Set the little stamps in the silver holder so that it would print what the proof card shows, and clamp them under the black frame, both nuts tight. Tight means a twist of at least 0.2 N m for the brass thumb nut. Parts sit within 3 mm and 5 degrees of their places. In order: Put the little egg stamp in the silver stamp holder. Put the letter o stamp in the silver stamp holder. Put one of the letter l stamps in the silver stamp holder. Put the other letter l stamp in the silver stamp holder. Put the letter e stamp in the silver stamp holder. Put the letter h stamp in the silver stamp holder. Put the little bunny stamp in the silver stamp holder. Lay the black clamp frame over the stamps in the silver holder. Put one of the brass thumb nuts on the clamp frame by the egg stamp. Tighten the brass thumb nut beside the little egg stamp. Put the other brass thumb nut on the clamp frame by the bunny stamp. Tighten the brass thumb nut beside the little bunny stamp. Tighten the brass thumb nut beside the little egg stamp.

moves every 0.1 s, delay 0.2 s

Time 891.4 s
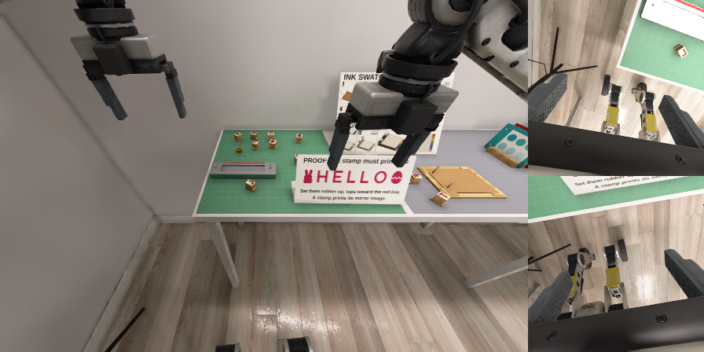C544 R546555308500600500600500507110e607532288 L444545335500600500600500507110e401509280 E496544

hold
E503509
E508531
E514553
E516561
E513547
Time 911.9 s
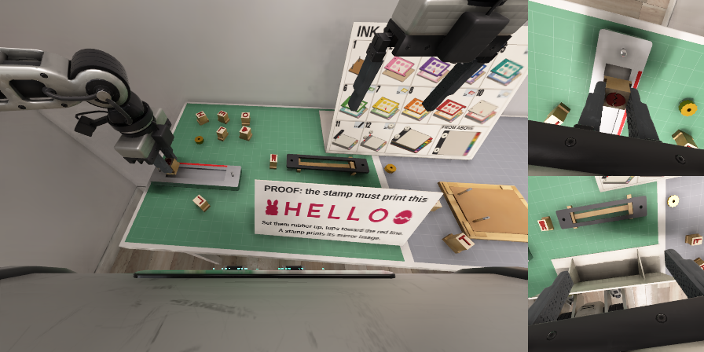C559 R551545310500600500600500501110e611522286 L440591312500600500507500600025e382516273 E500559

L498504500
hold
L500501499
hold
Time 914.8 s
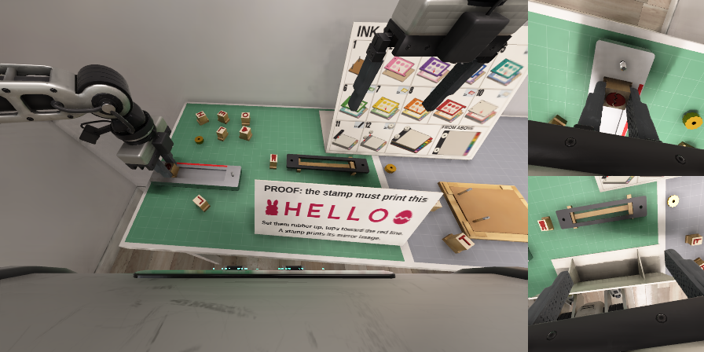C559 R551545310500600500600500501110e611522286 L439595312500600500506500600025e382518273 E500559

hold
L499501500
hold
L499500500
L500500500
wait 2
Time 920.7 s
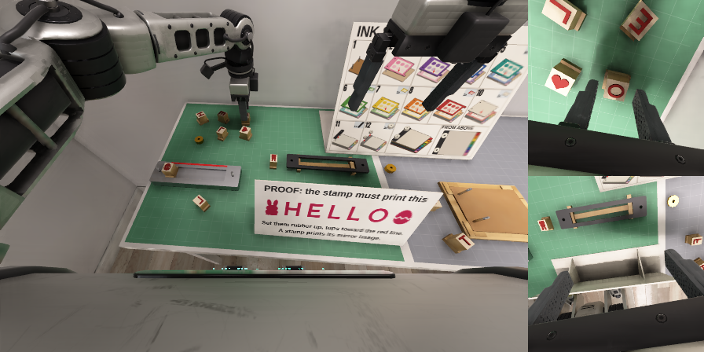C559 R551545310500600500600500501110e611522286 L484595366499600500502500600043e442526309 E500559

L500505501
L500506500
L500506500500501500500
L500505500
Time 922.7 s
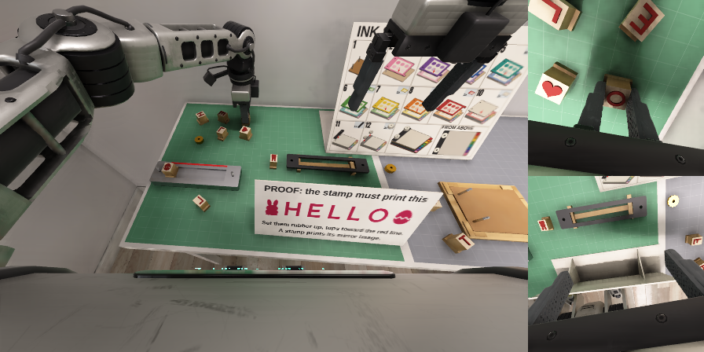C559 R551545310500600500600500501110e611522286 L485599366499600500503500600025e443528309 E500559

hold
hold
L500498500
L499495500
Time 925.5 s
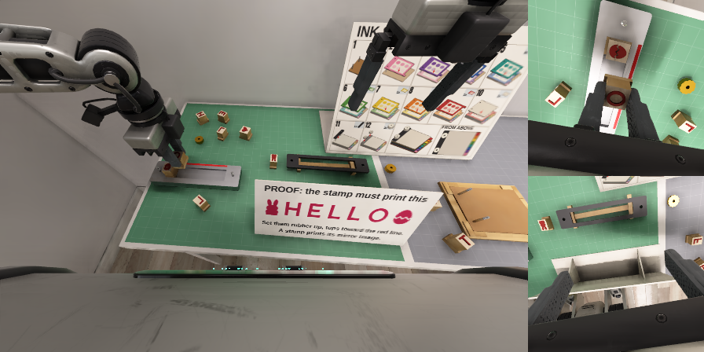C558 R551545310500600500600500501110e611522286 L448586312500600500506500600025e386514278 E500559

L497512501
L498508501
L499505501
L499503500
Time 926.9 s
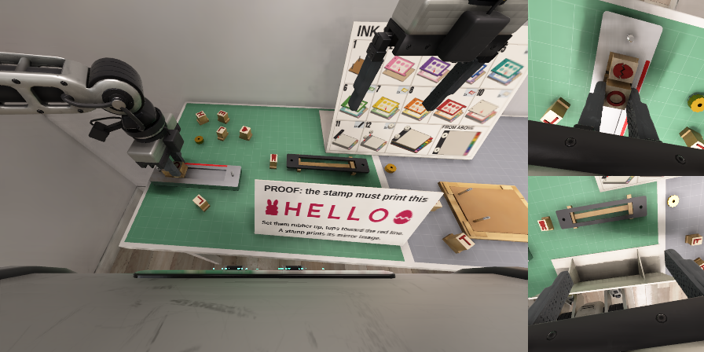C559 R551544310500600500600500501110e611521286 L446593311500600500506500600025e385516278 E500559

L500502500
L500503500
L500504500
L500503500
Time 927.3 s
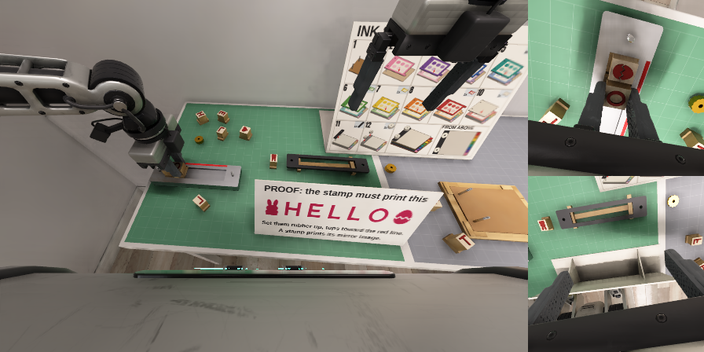C559 R551544310500600500600500501110e611521286 L446593311500600500506500600025e386517278 E500559

L500502500
L500502500
hold
L501501500
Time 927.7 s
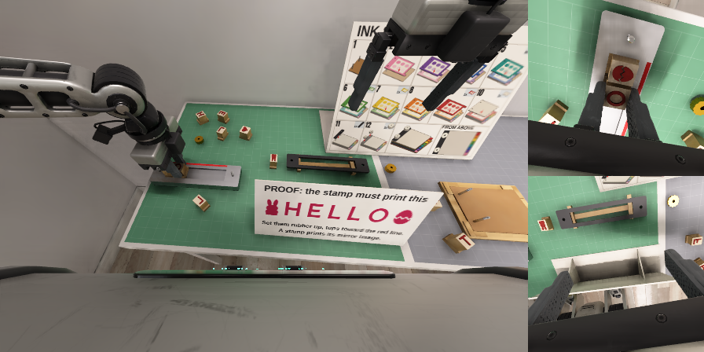C559 R551544310500600500600500501110e611521286 L446595311500600500506500600025e386517278 E500559

hold
hold
hold
hold
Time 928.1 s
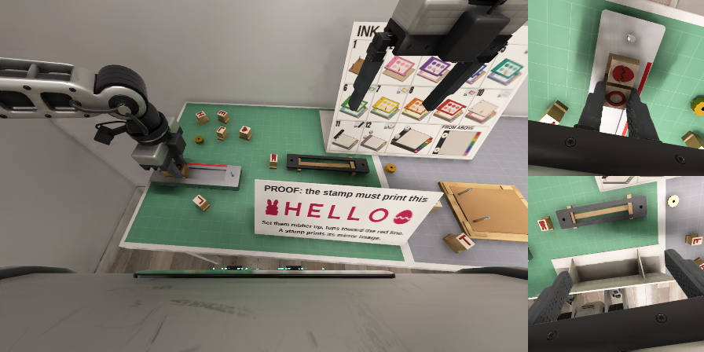C559 R551545310500600500600500501110e611521286 L446595311500600500506500600025e386517279 E500559

hold
L499500500
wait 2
L499500500
hold
L498500500
hold
L498500500
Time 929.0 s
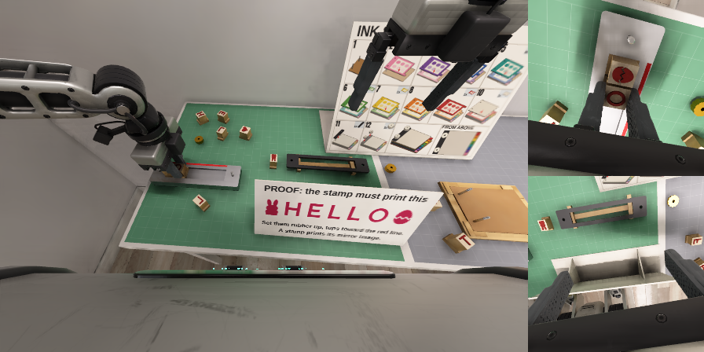C559 R551544310500600500600500501110e611521286 L446595311500600500506500600025e385517278 E500559

hold
hold
hold
hold
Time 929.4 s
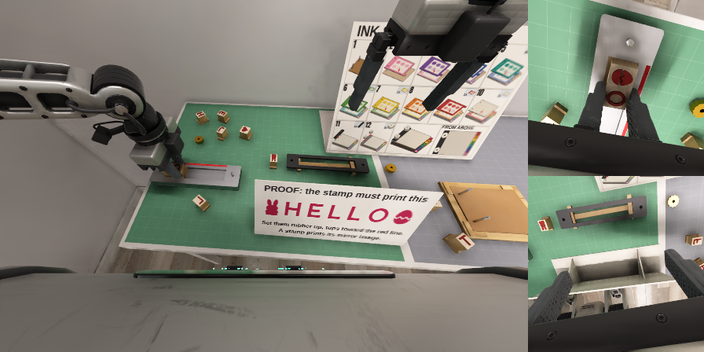C559 R551544310500600500600500501110e611521286 L445595311500600500506500600025e385517278 E500559

hold
hold
L500500500500500499515
hold
L500500500500500500500
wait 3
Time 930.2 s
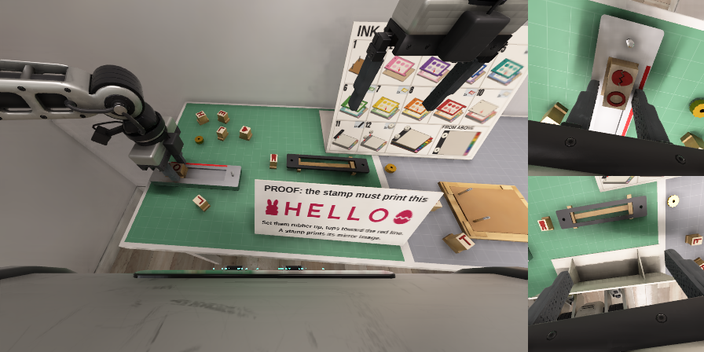C559 R551544310500600500600500501110e611521286 L445595311500600500506500600040e385518277 E500559

L500498500
L500495500
L500492500
L501489500500500500503
L502485497500498500500
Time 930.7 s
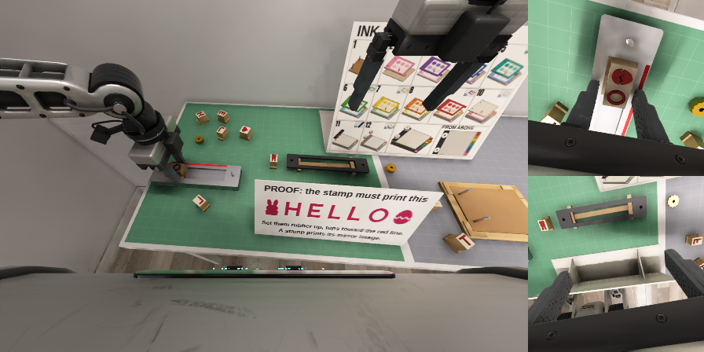C559 R551544310500600500600500501110e611521286 L445594311500600500506500600040e385517277 E500559

L505483494500496500506
L509485489500491500500
L512489486500486500500e502492502
L511495486499484500500e504493504
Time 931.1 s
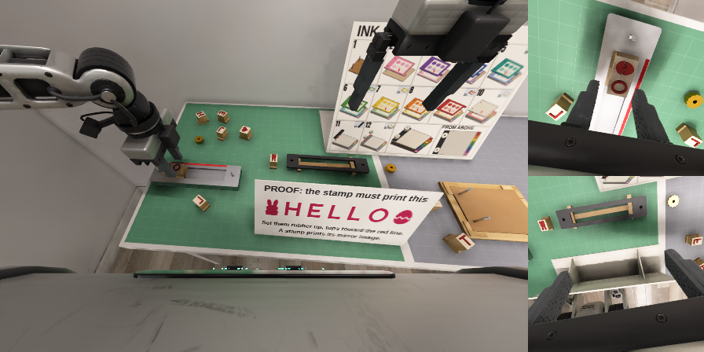C559 R551544310500600500600500501110e611521286 L447587309500600500501500600040e385515276 E500559

L510500487499483500500
L509502488500482500500
L509501489500483500500
L509501489500483500500
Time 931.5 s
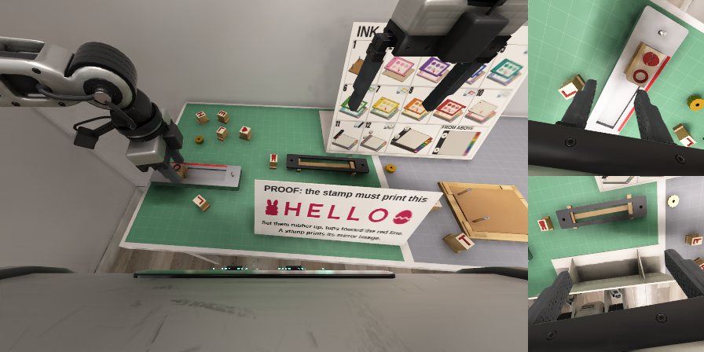C559 R551545310500600500600500501110e611522286 L451586304500600500477500597046e386513278 E500559

L509501490500483500500
L509501489500483500500
L509501489500483500500
L509501489500482500500
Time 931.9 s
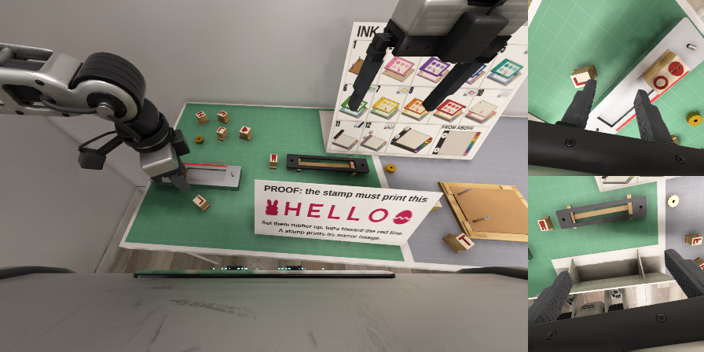C559 R551545310500600500600500501110e611522286 L455586299500600500453500588046e388513280 E500559

L509502489500482499500
L508504489499484499500e507498506
L508506490499486500500e507499508
L507508491500490500500
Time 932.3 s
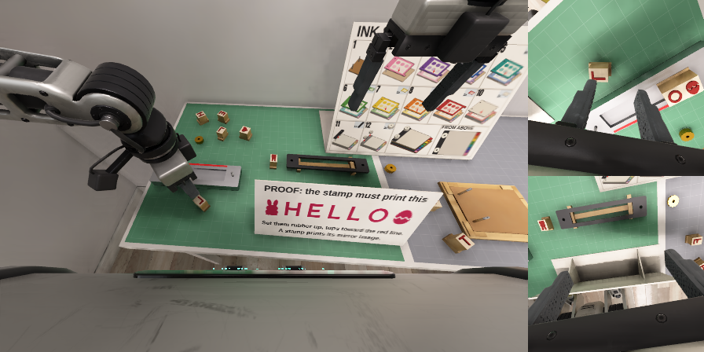C559 R551545310500600500600500501110e611522286 L459587294501600500432500573046e390513283 E500559

L506510492500493500500
L504508494500496500500
L502505497500498500500
hold
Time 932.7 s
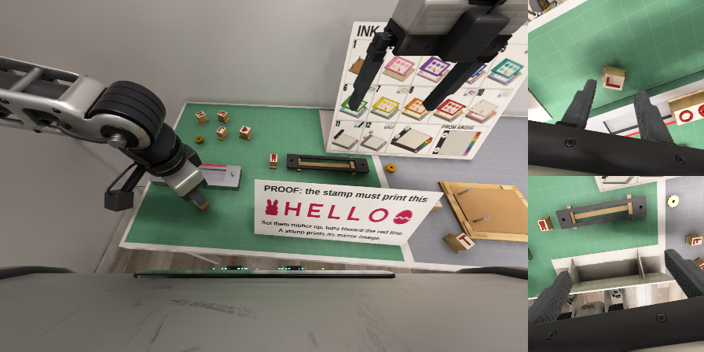C559 R551544310500600500600500501110e611521286 L462590290500600500422500563046e393515286 E500559

L500501499
hold
L500500500
hold
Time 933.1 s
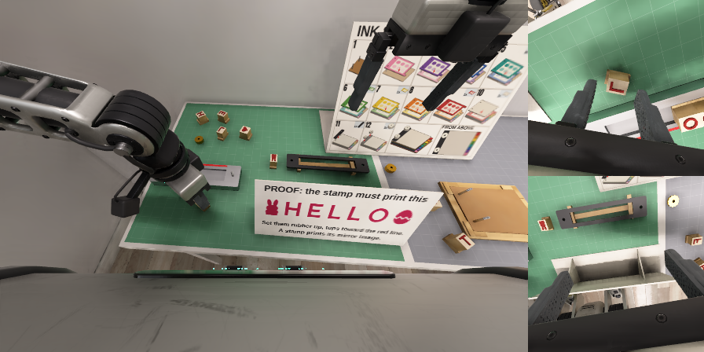C559 R551544310500600500600500501110e611521286 L462591290500600500422500562046e393515287 E500559

L500501500
L500502500
L500504501
L500506502
L500506501500500500496
L500506501
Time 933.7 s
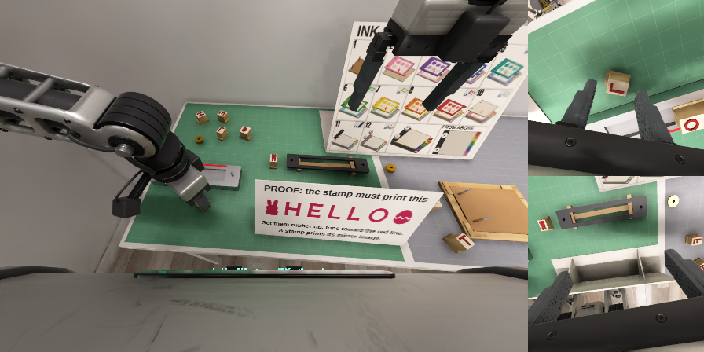C559 R551544310500600500600500501110e611521286 L462592290500600500422500562046e393516287 E500559

L500506501
L500505501
L500505500
L500506500
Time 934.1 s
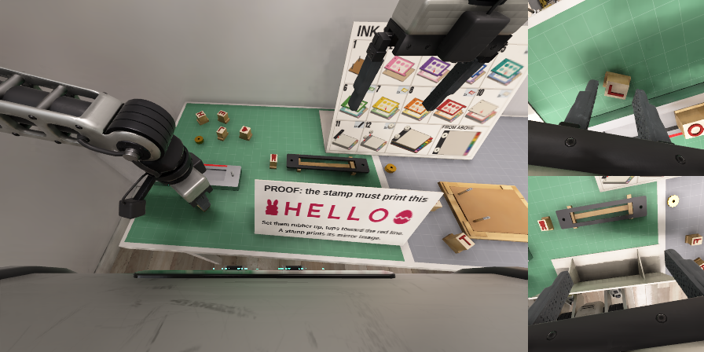C559 R551545310500600500600500501110e611521286 L462595291500600500422500562042e394517287 E500559

L500506501
L500506501
L500505501
L500504501
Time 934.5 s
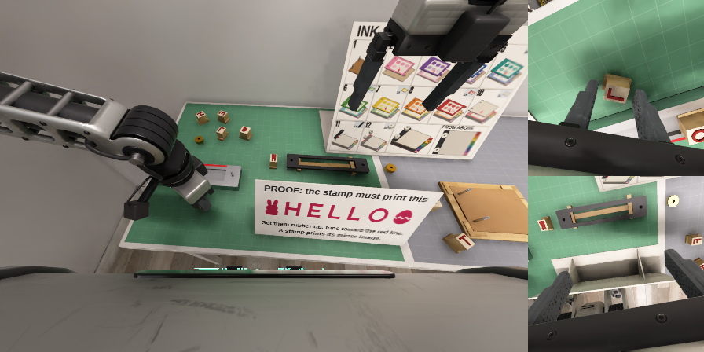C559 R551544310500600500600500501110e611521286 L462597291500600500422500562042e394519288 E500559

L501503500
hold
L500500500
hold
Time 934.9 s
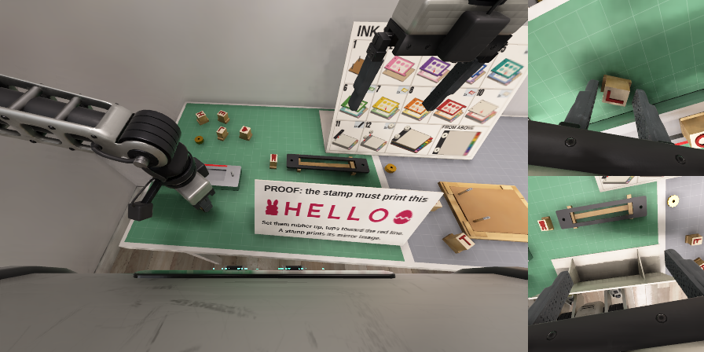C559 R551544310500600500600500501110e611521286 L462599291500600500422500562042e394520288 E500559

hold
L500500500500500500495
hold
L500500500500500500495
hold
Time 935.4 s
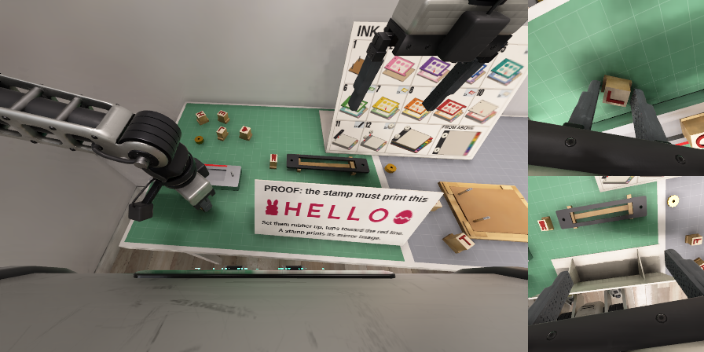C559 R551544310500600500600500501110e611521286 L462599291500600500422500562037e394520288 E500559

L500500500500500500495
hold
L500500500500500500495
hold
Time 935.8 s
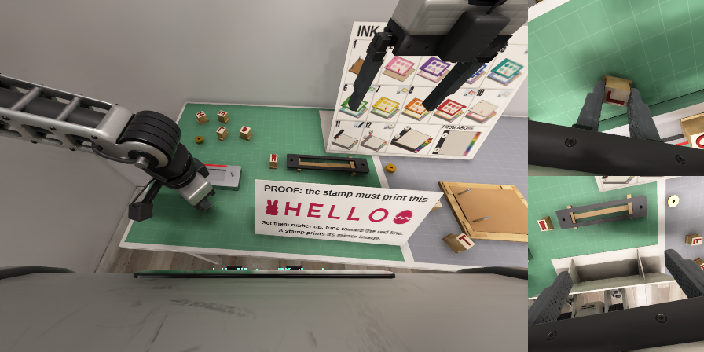C559 R551544310500600500600500501110e611521286 L462599291500600500422500562027e394520288 E500559

hold
hold
L500500500500500500495
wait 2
L501497500
L501494500
L500489500
L499485500500500501500e501488499
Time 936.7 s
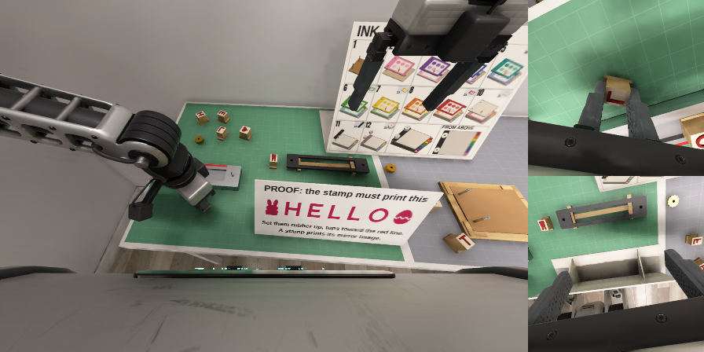C559 R551544310500600500600500501110e611521286 L462598291500600500422500562025e394519288 E500559

L499480502500501501500
L499478504500503500500
L496479509500508500500
L493482514500514500500
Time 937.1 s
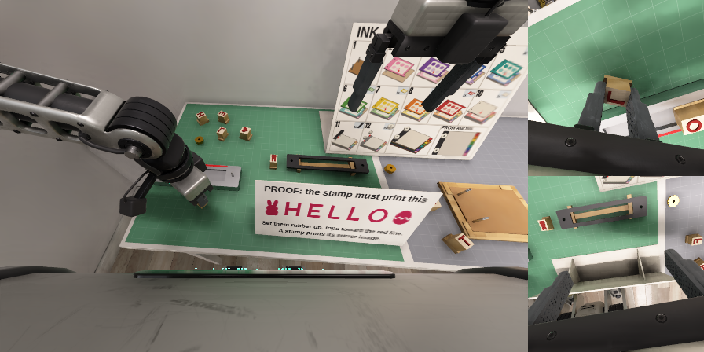C559 R551545310500600500600500501110e611522286 L462591292500600500422500563025e393514287 E500559

L494488514500517500500
L495495511500518500500
L496498510500518501500
L496499509500518500500
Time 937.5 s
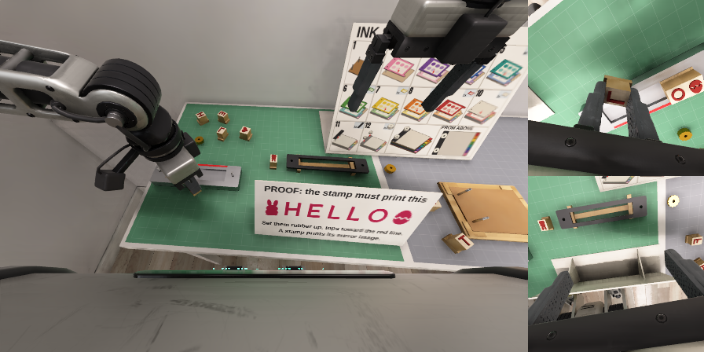C559 R551545310500600500600500501110e611522286 L460585297500600500437500578025e391512284 E500559

L497499509500518500500
L497499509500517500500
L497499509500518500500e500497499
L496498510500518500500
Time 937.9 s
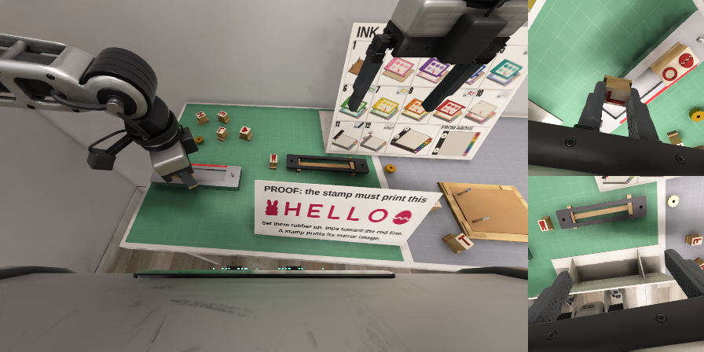C559 R551545310500600500600500501110e611522286 L458584301500600500460500592025e390512283 E500559

L496498509500518500500
L496498509500517500500
L496499509500517500500
L495501510500517500500
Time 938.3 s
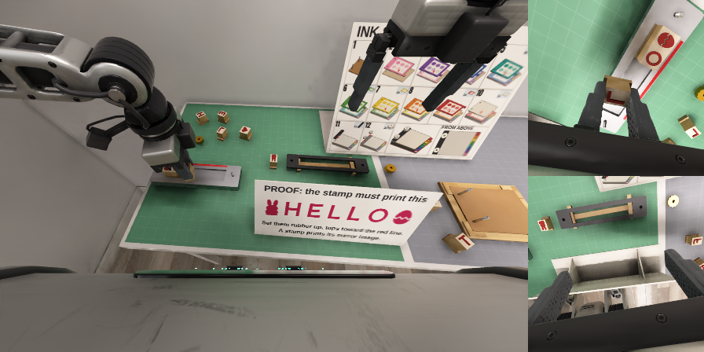C559 R551545310500600500600500501110e611522286 L457584305500600500486500599025e390512283 E500559

L494507512500512500500
L493513513501507500500
L494516509
L495516504500501500500
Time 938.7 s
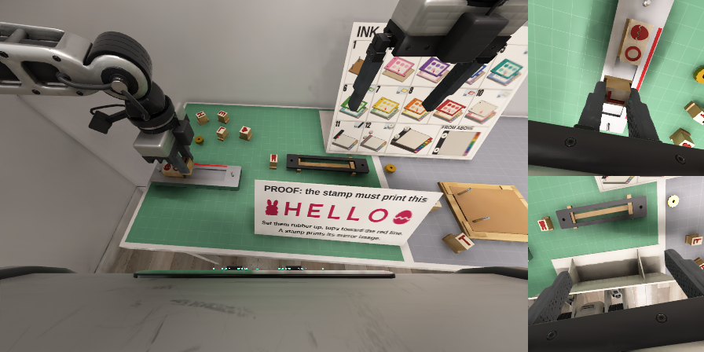C559 R551545310500600500600500501110e611522286 L454585309500600500506500600025e390514283 E500559

L497512500
L498508499
L499505499
L499503500
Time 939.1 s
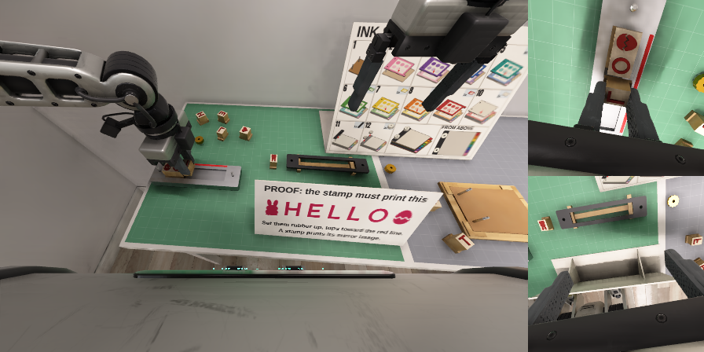C559 R551545310500600500600500501110e611522286 L452591311500600500508500600025e389516283 E500559

hold
hold
hold
L500500500
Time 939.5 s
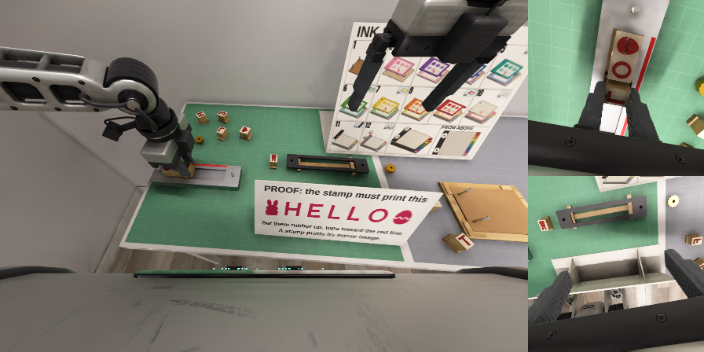C559 R551545310500600500600500501110e611522286 L452592311500600500508500600025e389517282 E500559

hold
L500501500
hold
L499501500
L499501500500499500500
L499501500
L500502500
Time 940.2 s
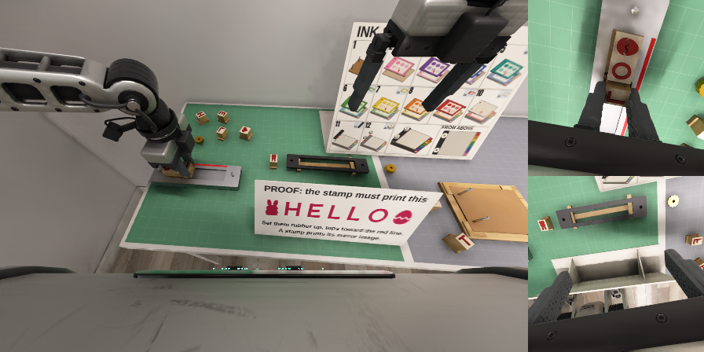C559 R551545310500600500600500501110e611522286 L452593311500600500508500600025e389517282 E500559

L500503500
L500503499
L500503499
L500503500e503498502
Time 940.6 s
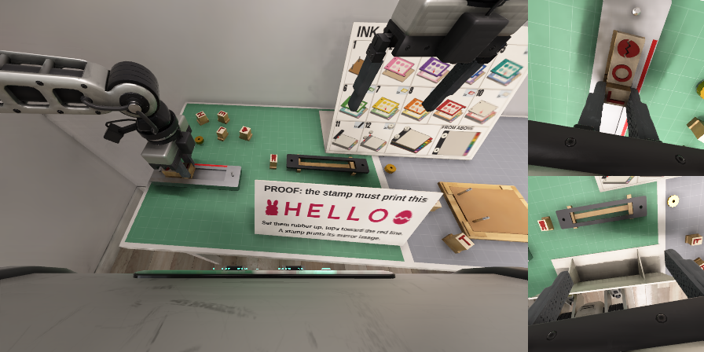C559 R551545310500600500600500501110e611522286 L452594311500600500507500600025e389517282 E500559

L500503499
L500502499
L500502499
hold
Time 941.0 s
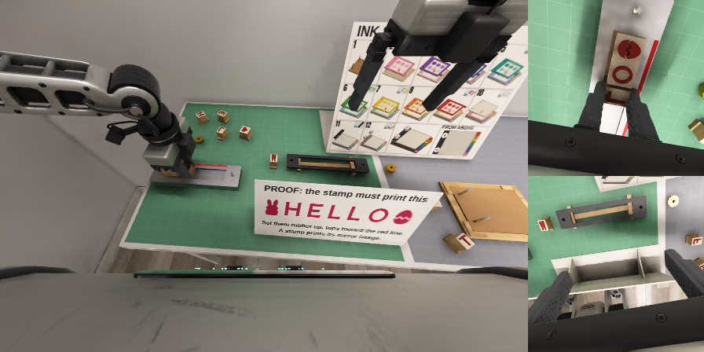C559 R551545310500600500600500501110e611521286 L452595311500600501507500600025e389517283 E500559

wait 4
L499501500
hold
L500500500
hold
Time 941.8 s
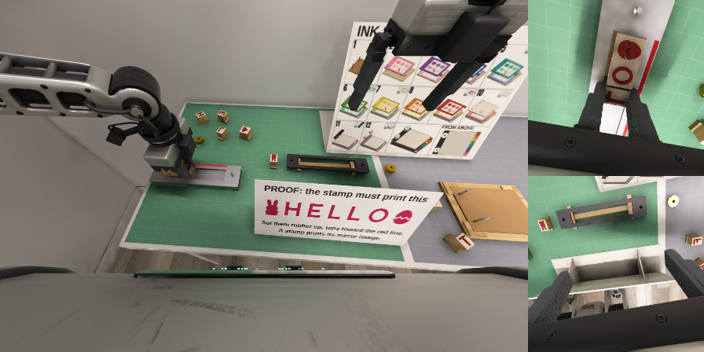C559 R551545310500600500600500501110e611522286 L452595311500600500507500600025e389517283 E500559

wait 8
L499501500
hold
L498500500
hold
hold
hold
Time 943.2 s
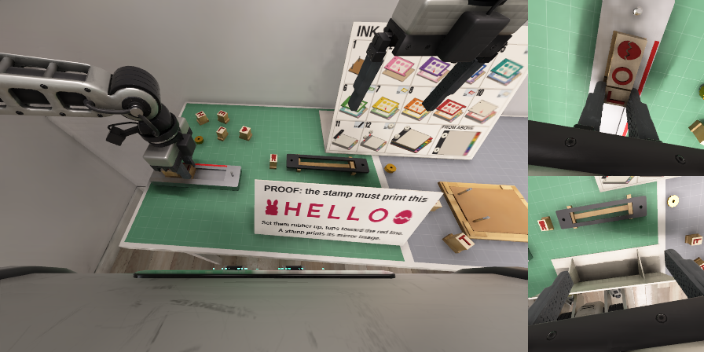C559 R551545310500600500600500501110e611522286 L451595311500600500507500600025e389517282 E500559

L499500500500500500515
hold
hold
hold
